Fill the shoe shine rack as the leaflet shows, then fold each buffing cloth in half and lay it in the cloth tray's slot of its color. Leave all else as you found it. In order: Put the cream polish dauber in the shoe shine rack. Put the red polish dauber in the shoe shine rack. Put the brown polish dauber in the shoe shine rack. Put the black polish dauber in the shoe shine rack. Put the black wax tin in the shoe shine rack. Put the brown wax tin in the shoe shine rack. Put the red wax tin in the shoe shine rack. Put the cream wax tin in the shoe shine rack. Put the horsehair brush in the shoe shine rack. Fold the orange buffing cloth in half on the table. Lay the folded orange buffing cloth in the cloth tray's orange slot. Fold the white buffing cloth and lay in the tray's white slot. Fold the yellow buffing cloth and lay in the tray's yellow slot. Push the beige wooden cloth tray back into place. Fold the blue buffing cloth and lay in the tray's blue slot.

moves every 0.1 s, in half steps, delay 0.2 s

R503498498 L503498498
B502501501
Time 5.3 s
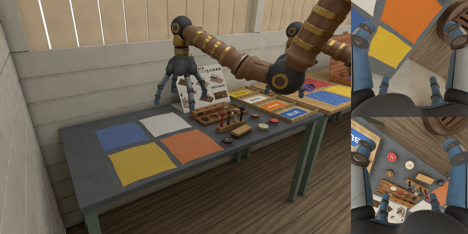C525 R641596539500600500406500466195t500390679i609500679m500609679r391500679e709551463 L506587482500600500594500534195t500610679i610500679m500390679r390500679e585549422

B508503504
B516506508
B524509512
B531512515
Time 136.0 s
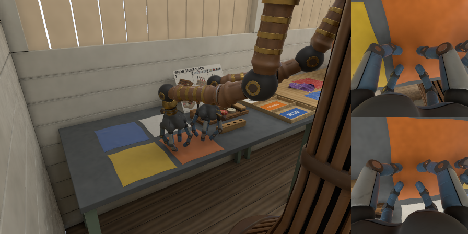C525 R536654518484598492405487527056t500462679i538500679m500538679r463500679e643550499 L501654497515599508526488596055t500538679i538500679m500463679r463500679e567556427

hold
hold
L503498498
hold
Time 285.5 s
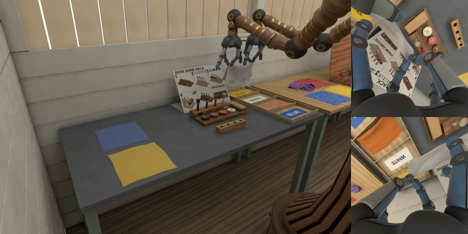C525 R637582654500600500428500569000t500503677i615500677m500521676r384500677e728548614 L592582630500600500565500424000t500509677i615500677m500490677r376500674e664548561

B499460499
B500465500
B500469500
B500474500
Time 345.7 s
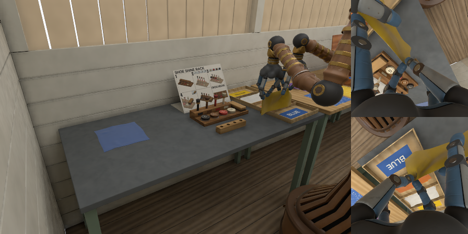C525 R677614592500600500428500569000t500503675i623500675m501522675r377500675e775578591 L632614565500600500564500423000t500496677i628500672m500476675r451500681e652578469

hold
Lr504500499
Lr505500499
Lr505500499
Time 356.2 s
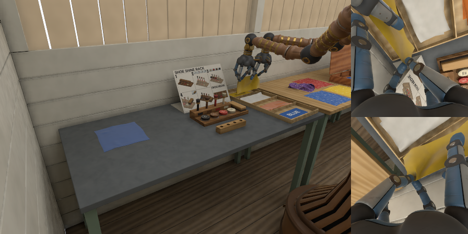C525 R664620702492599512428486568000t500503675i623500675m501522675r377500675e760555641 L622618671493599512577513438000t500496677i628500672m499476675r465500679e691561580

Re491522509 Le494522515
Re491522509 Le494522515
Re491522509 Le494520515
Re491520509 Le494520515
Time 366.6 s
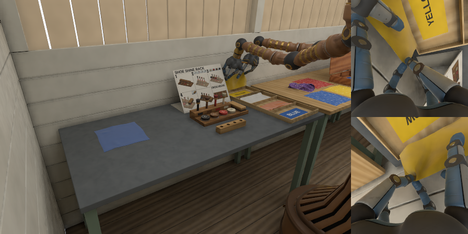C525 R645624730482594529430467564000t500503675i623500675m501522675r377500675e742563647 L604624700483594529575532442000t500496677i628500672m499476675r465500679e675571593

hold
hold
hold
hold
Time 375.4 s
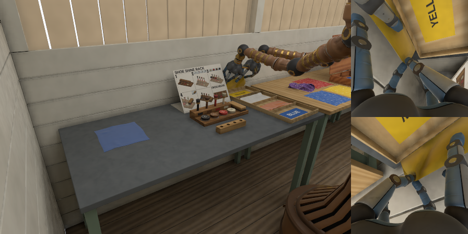C525 R646633729474587542439451563000t500503675i623500675m501522675r377500675e754578645 L604632700479591535574539444000t500496677i628500672m499476675r465500679e679579589

R511502482488496491500 L509502483491500496500
R510504481488496491500 L511504482491500496500
R510504481488498491500 L511504482493500495500
R511502482488498491500 L510506481492500493500e489480509
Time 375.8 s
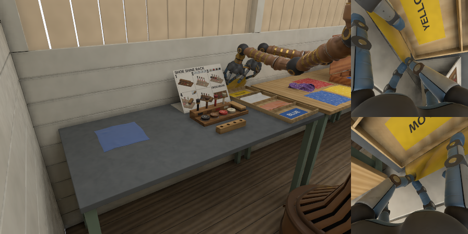C525 R649634725479592533435461565000t500503675i623500675m501522675r377500675e752575646 L606633696482594529575532442000t500496677i628500672m499476675r465500679e679578590

R510502481488496491500 L508504482492500493500
R509500483491496491500 L508504486493500495500
R507500484492498493500 L507504487494500497500
R506500490 L504500491495500498500
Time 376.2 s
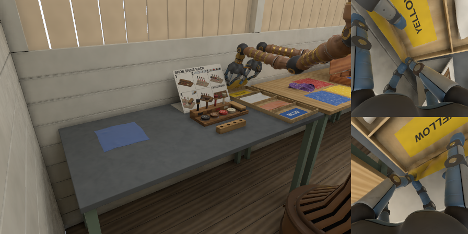C525 R651635721484596525431472566000t500503675i623500675m501522675r377500675e749572646 L609635693486596523576525440000t500496677i628500672m499476675r465500679e678576591

R502498492496500497500
L502498495499500498500
R503498496499500498500
hold
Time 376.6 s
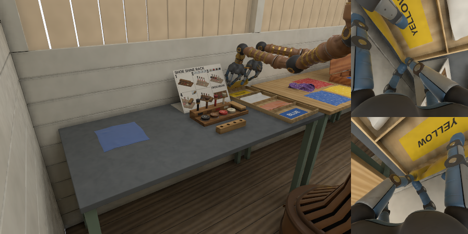C525 R652635720487597521429476567000t500503675i623500675m501522675r377500675e748571646 L609635692488597520576522440000t500496677i628500672m499476675r465500679e678576591

hold
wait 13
R500498496 L502500495
R501502493 L503502494
R503504489497500499500 L504504491497500499500
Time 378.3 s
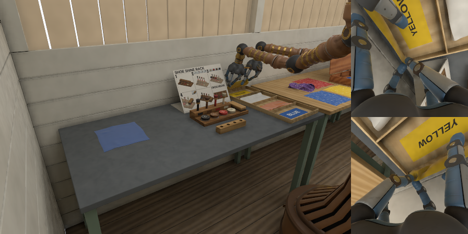C525 R652636720487597521429477567000t500503675i623500675m501522675r377500675e748571646 L609635692488597520576522440000t500496677i628500672m499476675r465500679e678576591

R507504487496500497500 L505504488
R508506486496500497500 L506506485496500497500
R508508486496500497500 L507508484495500496500
R510510485496500497500 L507508484496500497500
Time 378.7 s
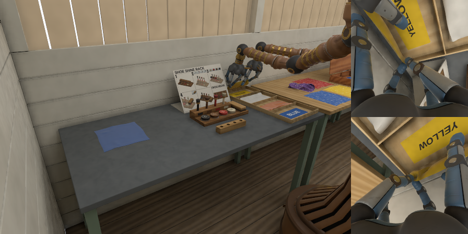C525 R653637718489598518429479567000t500503675i623500675m501522675r377500675e748572646 L611637690489598518577520439000t500496677i628500672m499476675r465500679e678577590

R509510483495500496500e492492502 L509510483496500497500
R507510484495500496500e491492500 L508510482496500497500
R508506486495500498500e489494497 L506508483495500498500
R507508484495500498500 L507508484494500497500
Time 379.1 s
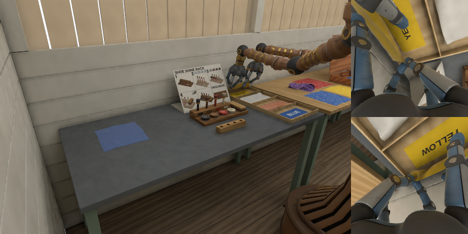C525 R655640715491598516429482568000t500503675i623500675m501522675r377500675e749573646 L612639687491598516577517439000t500496677i628500672m499476675r465500679e679579590

R509510483496500497500 L508510486495500496500
R509512483495500496500 L508510486496500497500
R508510486495500496500 L508510486496500497500
R506508485496500497500 L507510487496500497500
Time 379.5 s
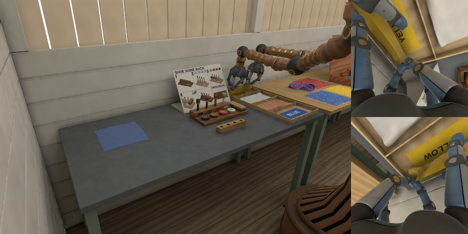C525 R657643712493599512428487569000t500503675i623500675m501522675r377500675e749574645 L614642684493599512577513438000t500496677i628500672m499476675r465500679e679579589

R506510485496500497500 L506510485495500496500
R507510487496500497500 L507510484495500496500
R508510486496500497500 L508512486496500497500
R510510485495500498500 L507514487495500498500
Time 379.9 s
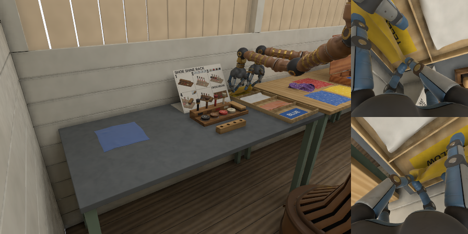C525 R658645710494599509428490569000t500503675i623500675m501522675r377500675e749575644 L616644682495599509578509438000t500496677i628500672m499476675r465500679e679579589

R510510485495500498500 L507512487495500498500
R508512486496500497500 L506510485496500497500
R508510486498500497500 L507510484
R507508487 L506508485499500498500
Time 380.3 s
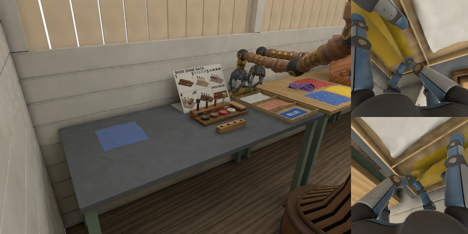C525 R660648707496600505428493569000t500503675i623500675m501522675r377500675e750576644 L617647679496600505578506437000t500496677i628500672m499476675r465500679e679580588

R506506490 L507506487
R504504491 L505504493
R503502494 L503502494
R502500495 L500500496
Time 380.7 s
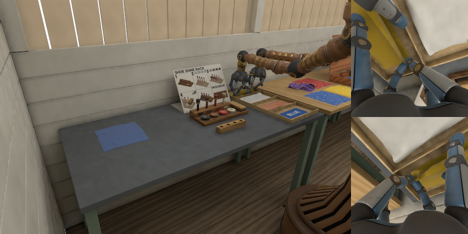C525 R661650705497600505428495569000t500503675i623500675m501522675r377500675e751578643 L619650677498600504578505437000t500496677i628500672m499476675r465500679e680582587

hold
hold
hold
R503498494t500499500i507500496m499497499r497500498 L503498494t500517502i518500485m501503504r416500497
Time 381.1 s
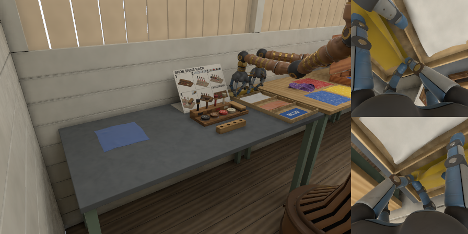C525 R662650705497600505428495569000t500503675i623500675m501522675r377500675e751579643 L619650677498600504578505437000t500496677i628500672m499476675r465500679e680583587

R504498491t500485504i518500488m499503502r487500491 L505498488t500544499m502497505r389500478
R506498485t500470505i521500485m499509504r479500485 L506500485t500544500i516500487m501489505r400502470
R508498486t500468504i514500489m500512504r481500486 L500502479t500521500i511500490m500489501r426502461
R517498493t500467505 L492500473t500503501i508500493m500492499r433498458
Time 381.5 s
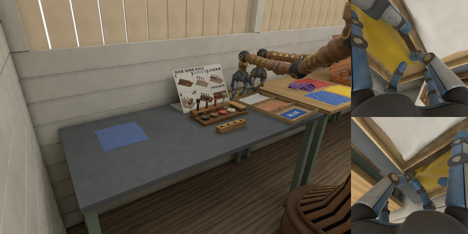C525 R662650703497600505428494569019t500489675i639500664m500527677r366500667e752580643 L622649677498600505577505437044t500535677i641500662m500471680r399502682e682584587

R507500487t500481501i505500495r494500495 L496502477t500502502i504500496r458498467
R504494486t500495500i505500496r494500495 L503498485t500504500i503500497m500499499r498499498
R505490488t500502500 L505494488t500504501i500500499r507500508
R503482489m504500500 L504486491t500501500r508500508
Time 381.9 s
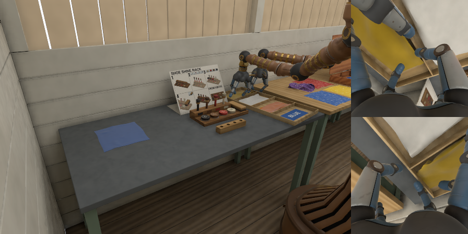C525 R664650701497600505428494569051t500463679i645500659m497534679r356500659e755582642 L620649673498600505578505437049t500535679i646500658m500466679r345500649e684586585

R502474492 L503478494t500499501r506500505
R503466496 L502468495i501500500r502500502
R502458499m499500500e496478514 L500462496r497500497
R502452499e495474516 L500456496r496500496e500478516
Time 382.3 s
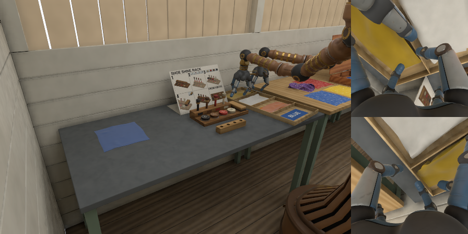C525 R664645700497600505428494569048t500466679i646500657m501534679r354500658e756582643 L621645672497600505578505437048t500534679i646500657m500467679r357500660e685586585

R502450499 L501450497r498500498
R498452497 L502450499r497500497
R499458494 L499458498
R499466494 L498468497
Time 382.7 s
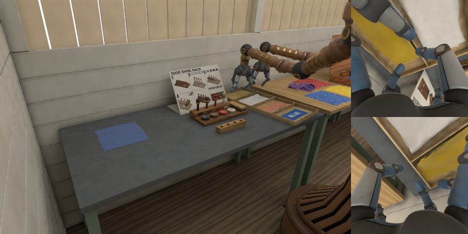C525 R665635700497600505428494569048t500466679i646500657m500534679r354500658e757578646 L621635672497600505578505437048t500534679i646500657m500467679r356500660e687583587

R500474496 L501476497
R499484498 L501486497
hold
hold
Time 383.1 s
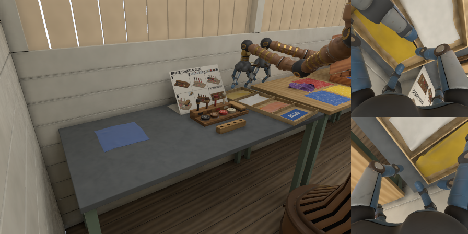C525 R664629700497600505428494569048t500466679i646500657m500534679r354500658e757576647 L622629672497600505578505437048t500534679i646500657m500467679r356500660e687581588

hold
R502500492 L499494489
R502502487 L497488483
R505506481 L497482474
R508510477 L495476466
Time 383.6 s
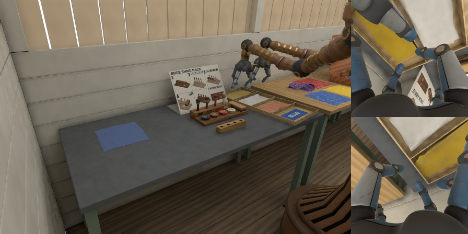C525 R665630699497600505428495569048t500466679i646500657m500534679r354500658e757577647 L621628671497600505578505437048t500534679i646500657m500467679r356500660e687582588

R508512473 L494470460
R508512468 L493468456
R508512466497504499500 L493472454501502502500e515502498
R508512466497508499500 L490474453502504503500e524494502
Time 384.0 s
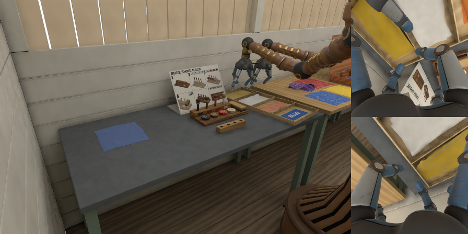C525 R666632694497600505428494569048t500466679i646500657m500534679r354500658e760582645 L620623664497600505578505437048t500534679i646500657m500467679r356500660e689585586

R509512467497510499500 L485476453502506503500e522492502
R509512467497510499500 L479480454502506503500e515494503
R508512468499512498500 L475488455502506503500e514494504
R508512470499512498500 L473492456504506503500e514492504
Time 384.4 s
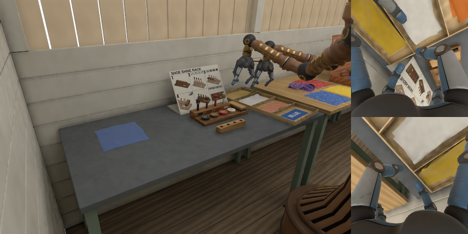C525 R668635687498600503432496573048t500466679i646500657m500534679r354500658e763587642 L617618654495600508575509435048t500534679i646500657m500467679r356500660e696585585

R508514470497510499500 L470492455505506504500e514490504
R508514470497510499500 L469492453503506505500e512488505
R508518470497512499500 L471490452503506505500e509486509
R508520473499512498500 L473490456503506505500e509486509
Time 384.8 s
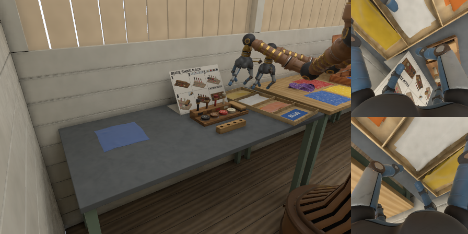C525 R670638681498600502439497579048t500466679i646500657m500534679r354500658e765592639 L611616645493599512572513431048t500534679i646500657m500467679r356500660e699584585

R508522477499510498500 L473492456503506505500e508484510
R507522480497510499500 L472492454502506503500e506480510
R507522484497510499500 L478492460502506503500e505474513
R508520489499508498500 L482492469502504503500e508472514
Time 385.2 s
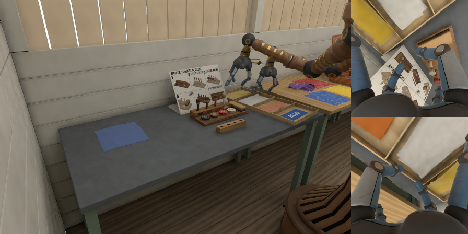C525 R672644675499600501447499585048t500466679i646500657m500534679r354500658e766597635 L604614634491598516567518428048t500534679i646500657m500467679r356500660e702581587

R505512493 L487496477501502502500e505476513
R503508494500502500500 L491498484501502502500e501482511
L495498491
hold
